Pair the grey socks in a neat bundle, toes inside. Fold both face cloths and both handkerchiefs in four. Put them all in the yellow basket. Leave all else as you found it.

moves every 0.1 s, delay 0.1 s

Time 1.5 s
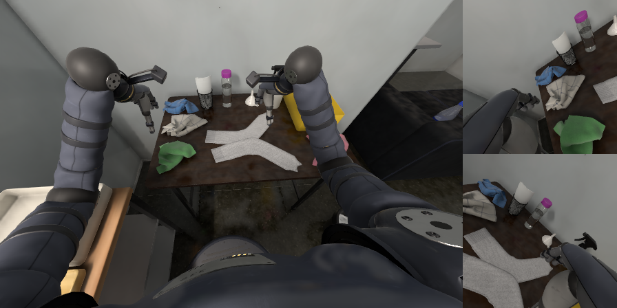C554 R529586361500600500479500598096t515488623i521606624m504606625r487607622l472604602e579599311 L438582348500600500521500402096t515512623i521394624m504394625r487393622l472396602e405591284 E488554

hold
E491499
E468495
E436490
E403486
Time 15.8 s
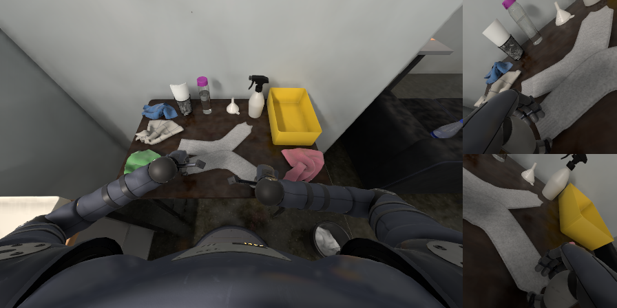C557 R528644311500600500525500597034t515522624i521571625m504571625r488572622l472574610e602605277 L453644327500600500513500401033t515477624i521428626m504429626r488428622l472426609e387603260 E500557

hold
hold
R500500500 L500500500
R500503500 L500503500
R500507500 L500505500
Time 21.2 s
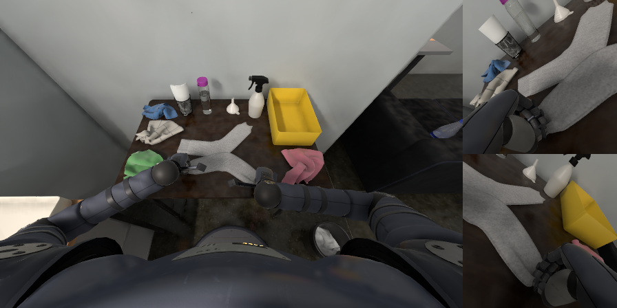C557 R528649311500600501525499597000t516545621i521558624m504557623r488557622l473559610e602606276 L453649327500600501513501401000t516455621i521444624m504443624r488445622l472443609e388604259 E500557

Rt504527484i499482492m501493497r500498500l500498500 Lt504474485i499518492m501508497r500501500l500502500
Rt504528483i499481492 L500503500t504478487i499517492m501507498r500501500
Rt504529483m500493497 Lm500506498
Li495511495m500507498r500502500l500502500
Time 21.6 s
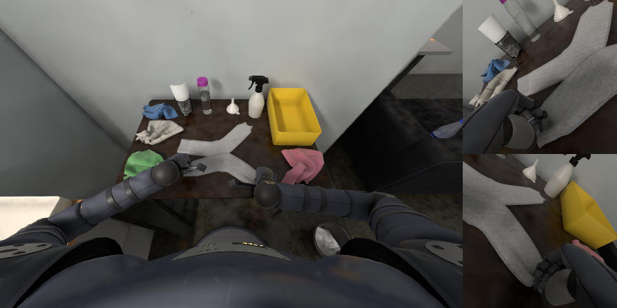C557 R528649311500600501525499597000t516547620i523557624m504556623r488555622l473557610e602606276 L453649327500600500513500401000t517439613i524455620m505448622r488446622l472445609e388604259 E500557

Ri497481492m500492497r500499500l500499500 Lt498521511i497490505m499496503r500502500l500503500
R500500500500500500500 L500500500t499520512i497492506m500499504r500505500l500506500
Rr500498500l500498500 Li498495504m500499503r500505500
Rt504526484i492485494m501491497 Lt501515509i499499502m500502502r500505500
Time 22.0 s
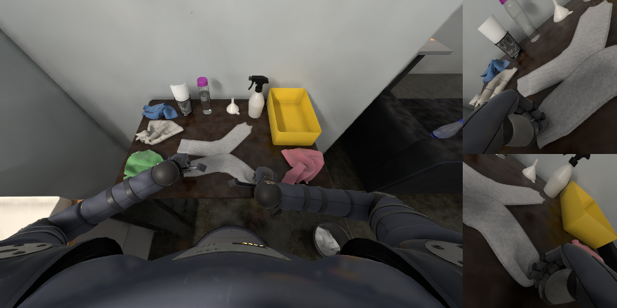C557 R528649311500600501525499597000t516549620i528552623m504556623r488554622l473556610e602606276 L453649327500600501513501401000t514441617i522450624m504449624r488451622l472450610e388604259 E500557

Rt504526484 Lt501513507i499502500m500504501
Rt505526484i494484493r500499500l500499500 Li499503500
Rt506526484i499481491m501489496r500499500l500499500 Lt501512506i499504499
L499504500
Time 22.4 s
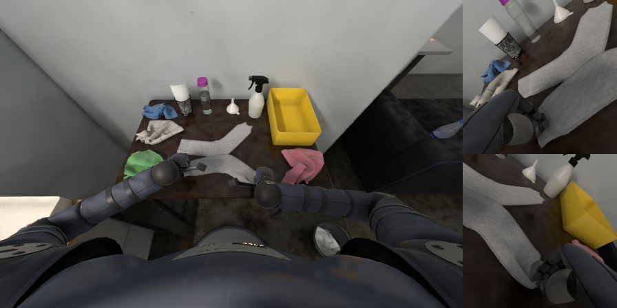C557 R528649311500600501525499597000t512550620i518554624m503557624r488552622l473554610e602606276 L453648327500600501513501401000t514442619i522448626m503451626r488453622l472451609e388604259 E500557

Rr500499500l500499500
Rm502488495 Lt503500499i498511496m501506497
Lt505486490i497519491m502510494
Rt507527483 Lt506477482i496525487m502513492
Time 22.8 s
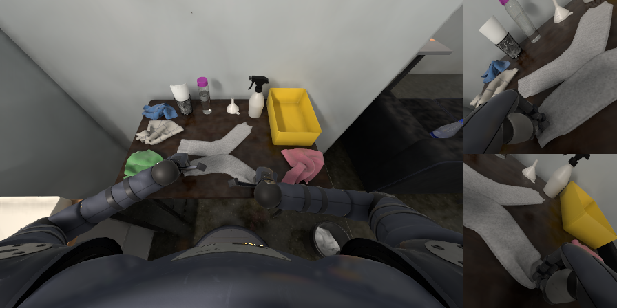C557 R528649311500600501525499597000t513550620i520554625m503557625r488551622l472553610e602606276 L453649327500600501513501401000t514442619i522449626m503452625r488453622l472451609e388604259 E500557

Lt506478484i496524488m502512493
hold
hold
Lt506479486
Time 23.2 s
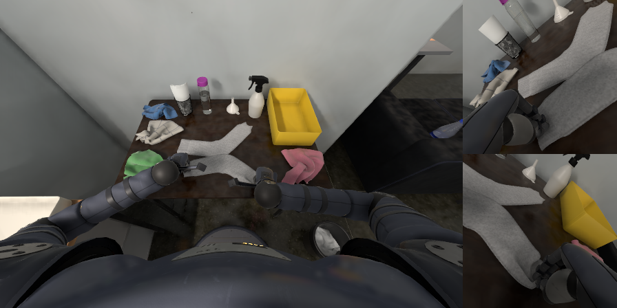C557 R528649311500600501525499597000t513550620i520554625m503557625r488551622l472553610e602606276 L453649327500600501513501401000t513441617i522452625m504453625r488453622l472451609e388604259 E500557

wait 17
L500500499
L500498499t506480486i497521489
L500496500t505489493i497514493m501507496r500497500l500498500
L501495501t503506503i499504498m500500499r500495500l500495500
Lt502526507i499487501m501486501r500488500l499484501
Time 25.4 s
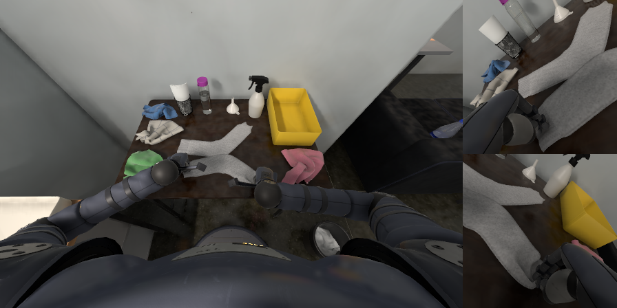C557 R528649311500600501525499597000t513550620i520554625m503557625r488551622l472553610e602606275 L453648327500600500513500401000t513441617i522452625m503453625r488453622l472451609e388604259 E500557

Lt501528507i498488501m501485501r499485500l500485500
Lt501528507i499486501r500488500l501490500
Li500486502m500489501r500493500l501496499
Lm500488503
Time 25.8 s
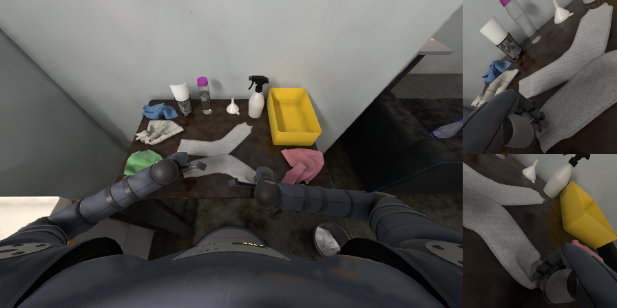C557 R528649311500600501525499597000t513550620i520554625m503557625r488551622l472553610e602606275 L454647327500600500513500401000t514443615i521450622m504447623r487437622l472435610e388604259 E500557

Lm500489503
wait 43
Li500487504
Lt501534509i500480504m500488503r500494500l500494500
hold
hold
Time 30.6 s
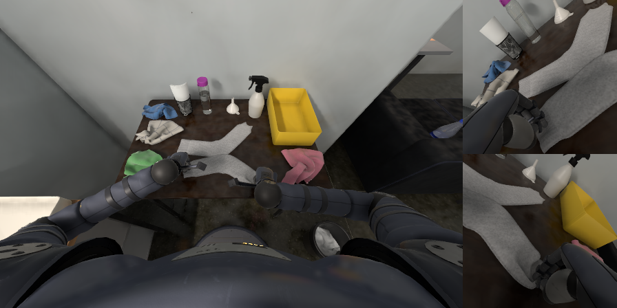C557 R528649311500600501525499597000t513550620i520554625m503557625r488551622l472553610e602606275 L454647327500600500513500401000t514443615i521450621m504446622r488434622l472433609e388604259 E500557

Lm500487503l500498500
Lm500487503
hold
Lt501512503i499494501m501496501
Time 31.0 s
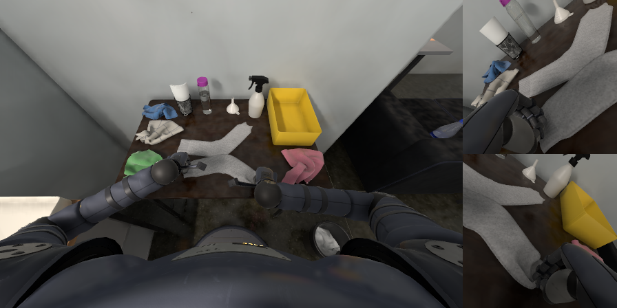C557 R528649311500600501525499597000t513550620i520554625m503557625r488551622l472553610e602606275 L454647327500600500513500401022t515470623i522433625m503432625r488430622l472428609e388604259 E500557

hold
hold
Lt500503500i500497500m500496500r500497500l500496500
hold
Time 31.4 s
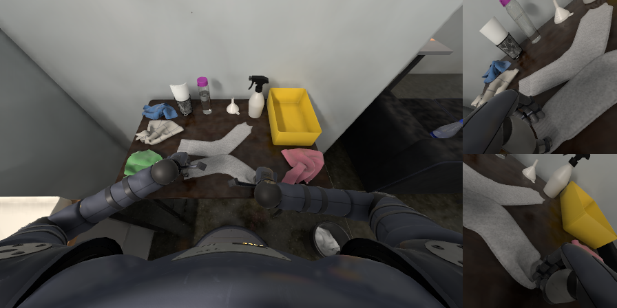C557 R528649311500600501525499597000t513550620i520554625m503557625r488551622l472553610e602606275 L454647327500600500513500401031t515476625i521430625m504430625r488430622l472428609e388604259 E500557

Lt500503500r500497500
L501500500
hold
L500500500
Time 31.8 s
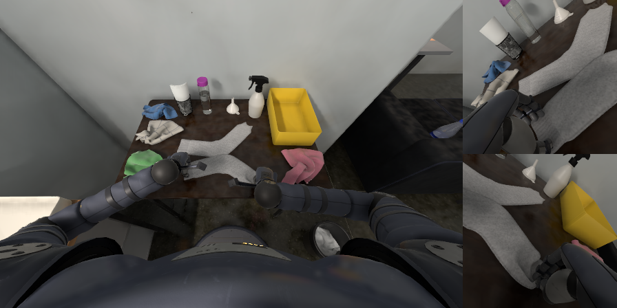C557 R528649311500600501525499597000t513550620i520554625m503557625r488551622l472553610e602606275 L454647327500600500513500401037t515479624i521427625m504427625r487426622l472424609e388604259 E500557

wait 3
L500501499
L501503497
L501505496
L501506498
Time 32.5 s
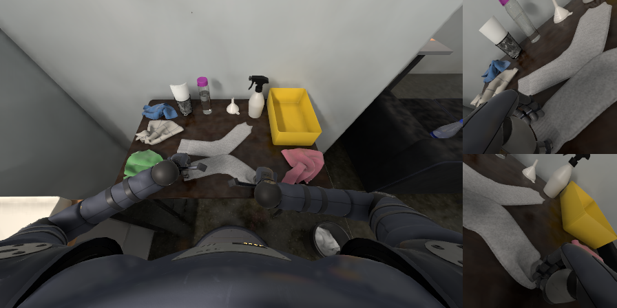C557 R528649311500600501525499597000t513550620i520554625m503557625r488551622l472553610e602606275 L454648326500600500513500401037t515479624i521427625m504427625r487426622l472424609e388605259 E500557

L500506500
L500506500
hold
L499504499
Lt501500500
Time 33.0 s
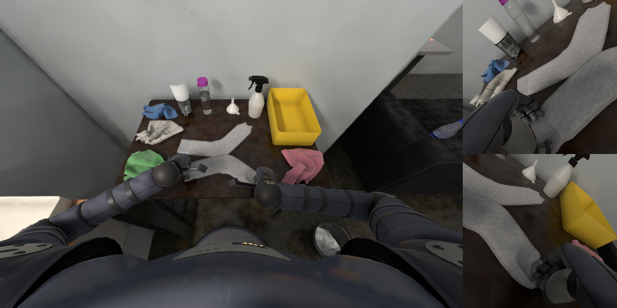C557 R528649311500600501525499597000t513550620i520554625m503557625r488551622l472553610e602606276 L454649326500600501513501401038t514480624i521427625m504427625r487426622l472424609e388605259 E500557

L500503500
Lt501501500i500499500m500500501
hold
hold
L500504499t502500501i501499501
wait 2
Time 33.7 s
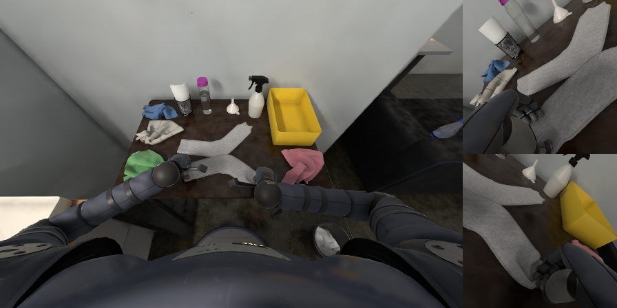C557 R528649311500600501525499597000t513550620i520554625m503557625r488551622l472553610e602606276 L454649326500600501513501401038t514480624i521427625m504427625r487426622l472424609e388605258 E500557

Lt502501500m500499500
L500504500t501496499i500504499m500502499r500507500l500508500
Lt501489498i499507499m500504499
Lt501483496i499510498m500505499r500506500
Lt501484496i499508498m500504499
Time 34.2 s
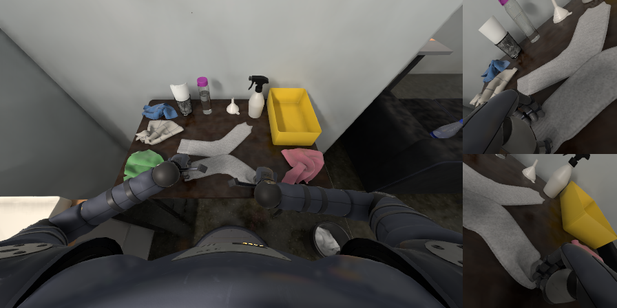C557 R528649311500600501525499597000t513550620i520554625m503557625r488551622l472553610e602606276 L454649326500600501513501401028t515473624i521431625m504429625r487432622l472431609e388605258 E500557

Lt501488497i500507498m500504499r500503500l500502500
Li500505499m500504500r500503500l500503500
Lr500503500
L499503499t500499500r500503500l501503500
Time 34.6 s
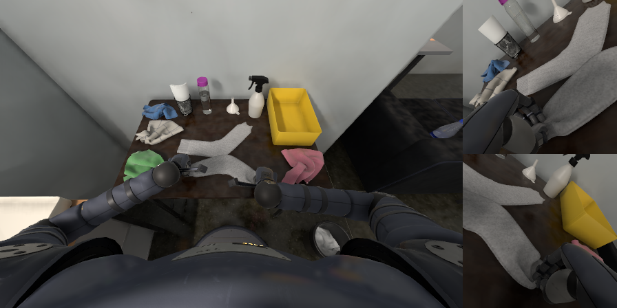C557 R528649311500600501525499597000t513550620i520554625m503557625r488551622l472553610e602606275 L454649326500600501513501401008t516459620i521439623m504434624r488435622l472434609e388605258 E500557

Lt500502502i500500501r500503500
Lt499505502i500499501l500502500
L500504499t499506502m500500501r500502500l500502500
Li500498501r500502500l500502500
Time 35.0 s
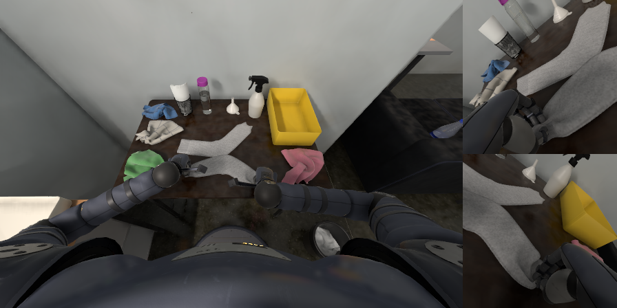C557 R528649311500600501525499597000t513550620i520554625m503557625r488551622l472553610e602606276 L454649326500600501513501401009t516462622i521440624m504436624r488439622l472436609e388605258 E500557

Lt500500501i500500501m500501501
L500503499t500495499i500502500m500502500
Lt501491497i500504499m500503499l500501500
Lt501490497i500506499m500504500r500502500l500502500
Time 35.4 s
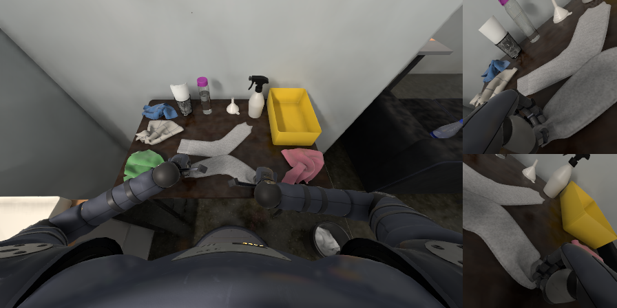C557 R528649311500600501525499597000t513550620i520554625m503557625r488551622l472553610e602606276 L454649326500600501513501401005t516460622i521441624m504438624r488440622l473438609e388605258 E500557

Lm500503500
hold
L499504499t501493498i500506499m500503500r500502500l500502500
Li500506498
Li500506498r500502500l500502500
L500504499t500491497i500507498m500503499r500502500l500502500
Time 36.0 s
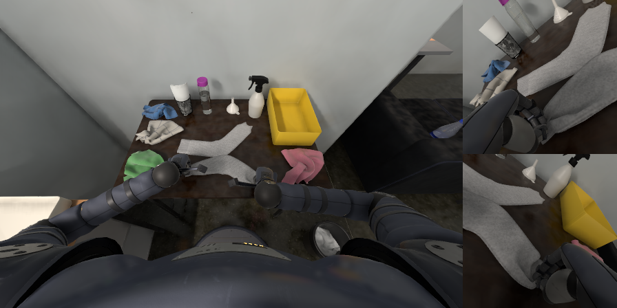C557 R528649311500600501525499597000t513550620i520554625m503557625r488551622l472553610e602606276 L454649326500600501513501401001t516458622i521442624m504441624r488444622l472442609e388605258 E500557

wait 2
Lm500503499r500501500l500501500
R500498501t506522488i500483493m502489496 L500500499498500500500t501489495i499509497m500504499
R500491501499500500500t506518490i500486493m502491496 L500493500t501488495
R499482502t504516492i498488494m501491496r500499500l500499500 L499484502
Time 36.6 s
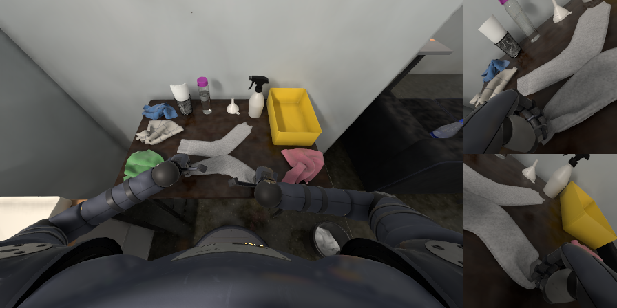C557 R528647311500600500525500597000t515550620i526552624m504557626r488551622l472553610e602606276 L454648325500600499513500401001t516458622i521442625m504442624r488446622l472444609e388605259 E500557

R499475503499499500500t503515493i494491496m500492496 L499475503499500500500r500501500l500501500
R498470507499498500500t503513494 L498470504t501487495i500510497m501504499
R498468512500497500500t504512495i498490496m501492497e497489518 L498467506
R498468516500495500500t504511495 L498467507500501500500
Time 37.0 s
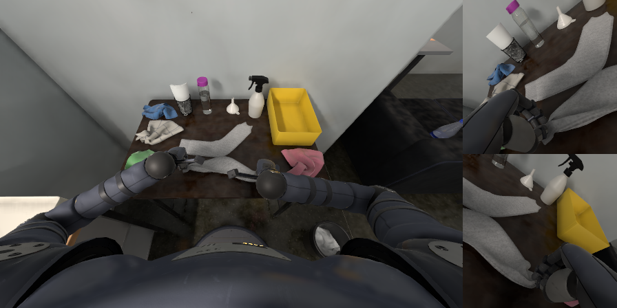C557 R528634314500600500522500597000t513550621i521553625m503557625r488550622l472552610e601603282 L453635327500600499514499401000t517458622i521442625m504442625r488447622l472445609e387602263 E500557

R498469519500493500500i499491496 L498469508500502500500i499511496m500505498r500501500l500501500
R498470522500492500500t504511495 L497471509500502500500
R497472524500492500500 L498472510500502500500t501486495
R497475525500492500500t504510495m501493497 L497474511500502500500e499489516
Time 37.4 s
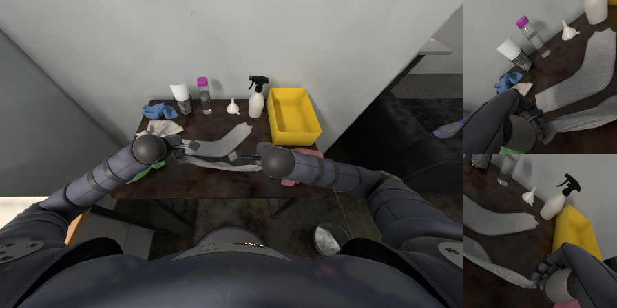C557 R527621324500600500511500599000t513550621i522553625m503557626r488550622l472552610e601597289 L452622331500600499511499401000t517458622i521442625m504443625r488447622l472445609e387599270 E500557

R496477526500492500500 L496476512500502500500
R496479527500492500500 L496479512i499512496m500505498r500501500l500501500
R496481527500492500500e500484512 L497482512500501500500
R497485524501493501500e500485510 L497486510500502500500
